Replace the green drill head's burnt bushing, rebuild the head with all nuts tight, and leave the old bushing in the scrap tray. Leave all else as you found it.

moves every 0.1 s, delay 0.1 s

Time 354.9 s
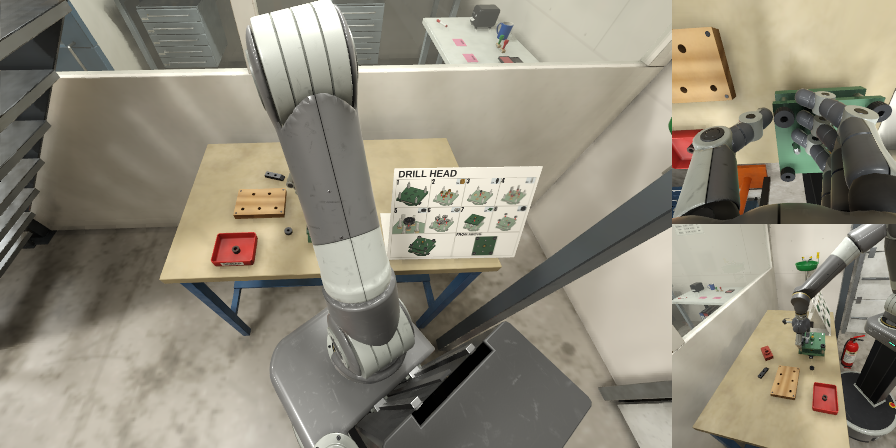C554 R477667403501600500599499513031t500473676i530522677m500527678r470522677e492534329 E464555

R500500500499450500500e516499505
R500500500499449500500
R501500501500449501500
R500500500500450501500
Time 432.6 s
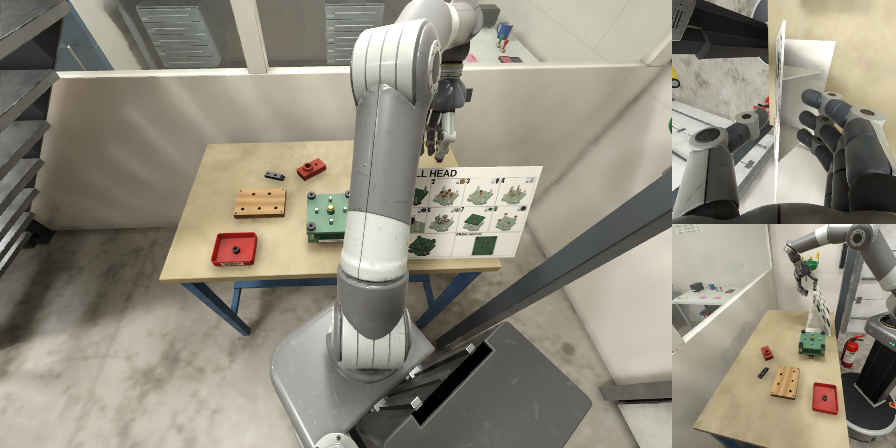C554 R566622402501590457497543590040t500467676i530530678m500531678r470531678e518543346 E464555

R500504497t500505500i500495500m500495500r500496500
R500508492500501500500
R500512490t500505500m500495500r500496500
R500515489t500504500i500496500m500496500r500496500
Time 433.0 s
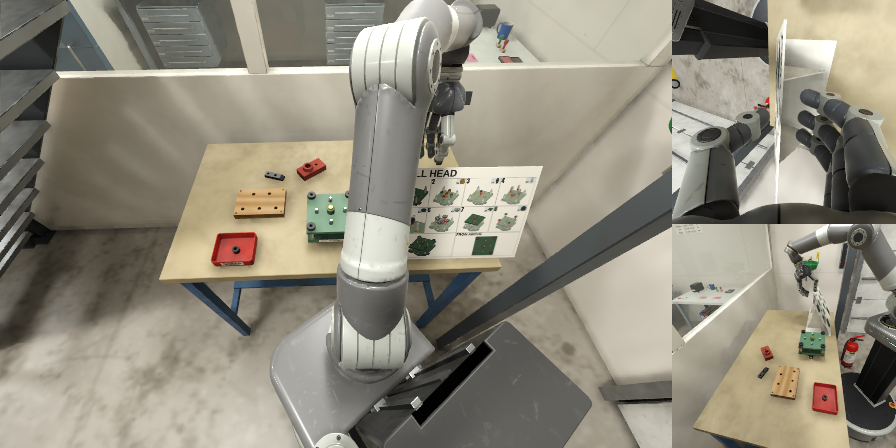C554 R566625399501590457498543590032t500471676i530526678m500526678r470527678e517542345 E464555

R500516490i500499500m500498500r500499500
R500515490t500505498i500497499m500497499r500498499
R500513492t500505500i500495500m500495500r500496500
R500510494i500496500m500495500
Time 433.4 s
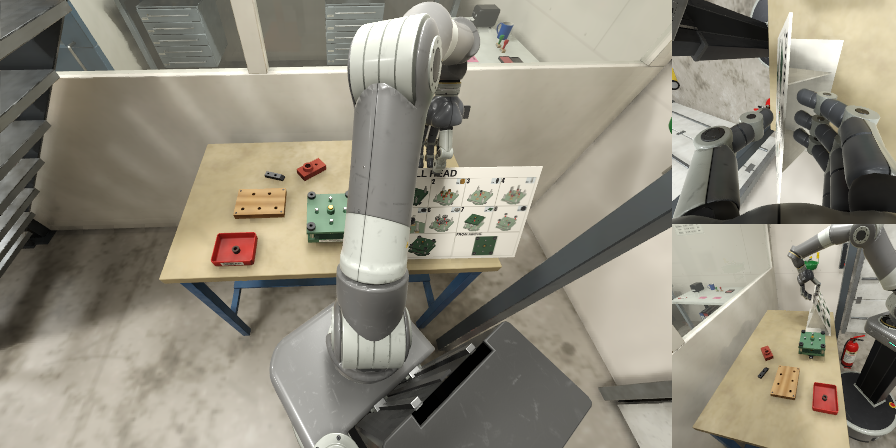C554 R566632395501590457498543590024t500476675i530523677m500523678r470524677e516541344 E464555

R500505497500501500500i500497501m500496500r500497501
Rt500504500i500496500m500495500r500496500
Rt500504500i500496500m500495500r500496500
Rt500504500i500495500m500495500r500495500
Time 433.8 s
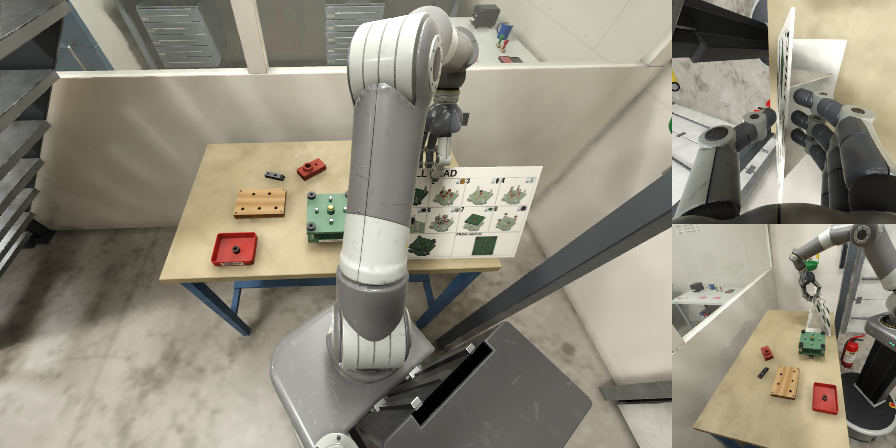C554 R566633394501590457498543590016t500479675i530519678m500518678r470521678e516541343 E464555

R500500500t500504500i500495500m500495500r500496500
Rt500504500i500495500m500495500r500496500
Rt500504500i500495500m500495500r500495500
Rt500504500i500495500m500495500
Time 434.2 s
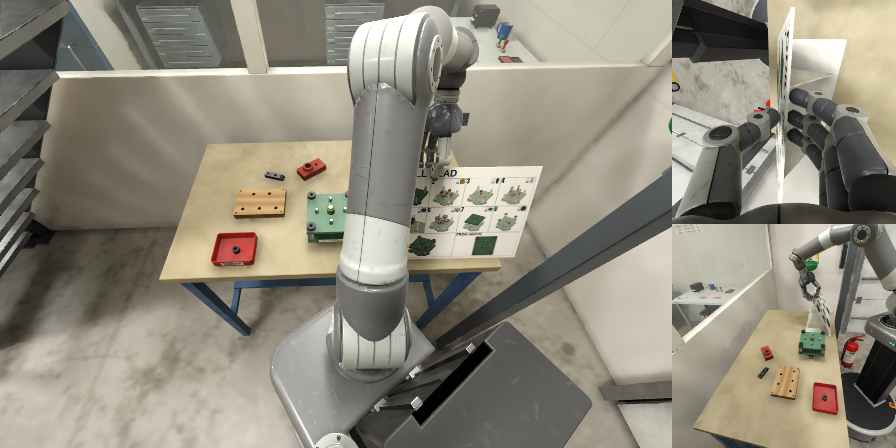C554 R566633394501590457498543590006t500483675i530513678m500512678r470516678e516541343 E464555

Rt500504500i500495500m500499500r500495500
Rt500504500i500495500r500495500
Rt500499500i500499500r500495500
Rt500501500i500499499m500498499r500500499
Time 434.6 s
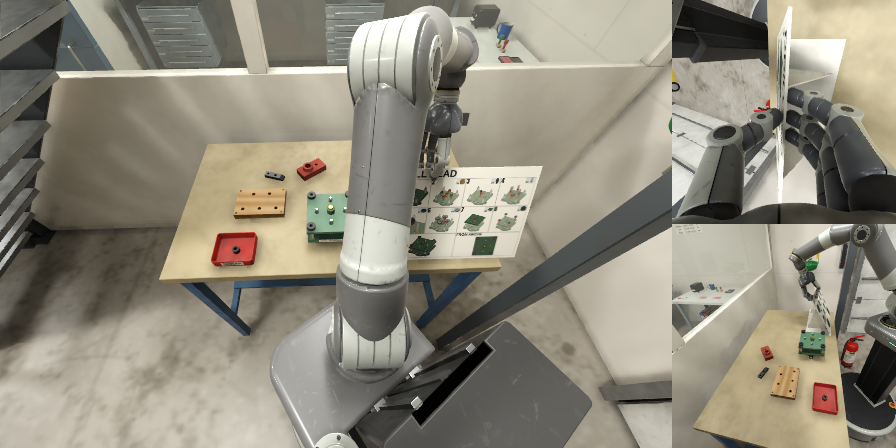C554 R566633394501590457498543590002t500486676i530510679m500511678r470510678e517541343 E464555

Rt500505498i500497498m500496499r500499499
Rt500510496i500495498m500494498r500497498
R501500499t500512495i500493498m500494498r500495498
hold
Rm500494497r500495498
hold
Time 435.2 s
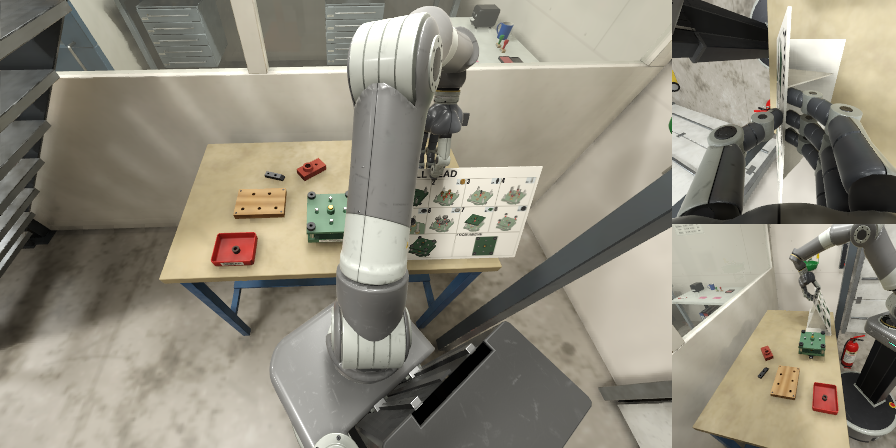C554 R566633394501590457499543590000t500488675i530509678m500509678r470510677e517541343 E464555

R500500500500499500500i500494497
Rm500494498
R498500500
R494500500
R488500500
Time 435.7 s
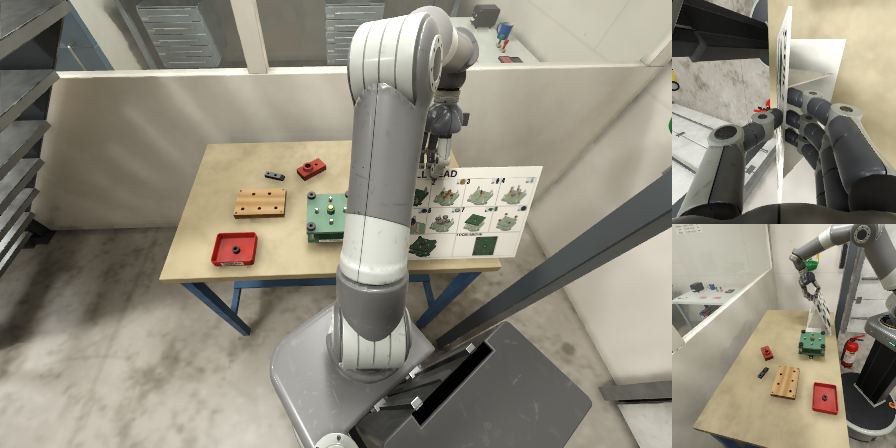C554 R565633394501590457498543590000t500488675i530509678m500509678r470510677e516541343 E464555

R483500500
R481500500
R481500500
R481500500
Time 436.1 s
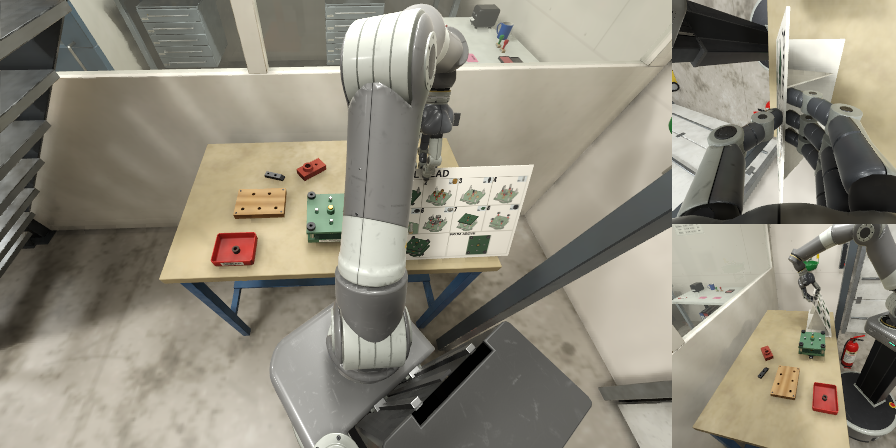C554 R559633394501590457498543590000t500488675i530508678m500509678r470510677e513539341 E464555

R481500500
R483500500
R487500500
R492500500t500505498i500497499m500497499r500498499
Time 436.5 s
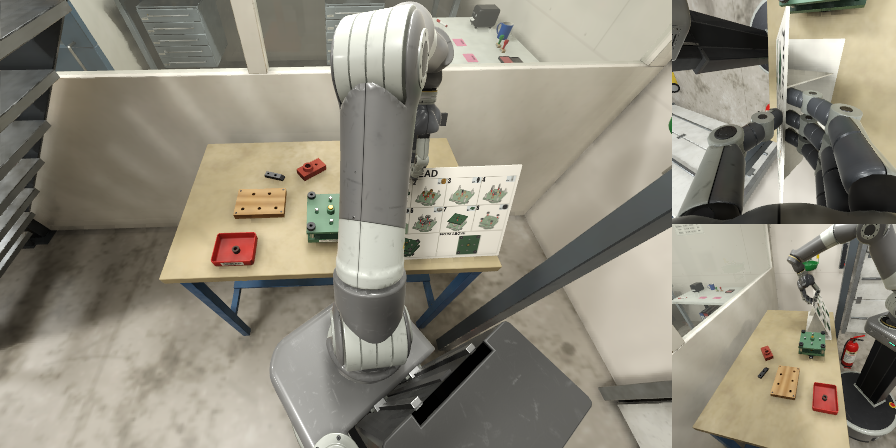C554 R551633394501590457498543590000t500488675i530508678m500509678r470510677e511538339 E464555

R496500500t500499500i500499500m500499500r500499500
Rt500498500i500502500m500502500r500501500
Rt500497500i500503500m500503500r500503500
R500500500t500497500i500504500m500504500r500504500
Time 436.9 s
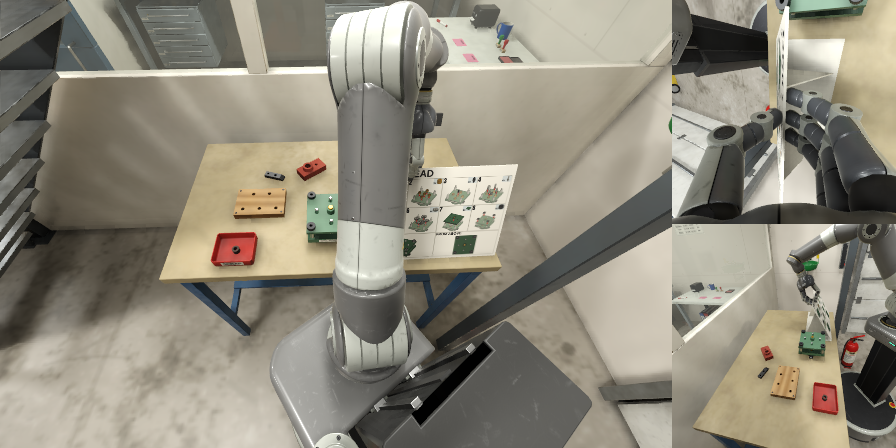C554 R550633394501590457498543590001t500486676i530509678m500510678r470511678e510538339 E464555

Rt500492500i500510500m500509500r500508500
Rt500488500i500514500m500514500r500512500
Rr500511500
Ri500508500
